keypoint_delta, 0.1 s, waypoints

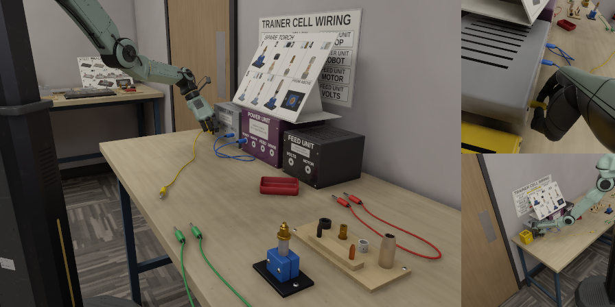R -73 391 1483, 30 90 33, 36 21 -91, 2, tips 19 40 127, 25 67 129, 8 55 76, -14 52 68. Base. Camera 430, 0 32 95, 100 1 0

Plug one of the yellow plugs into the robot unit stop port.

R499500498499502497496500505t504515493i503486492m500500500r500500500 B499500500
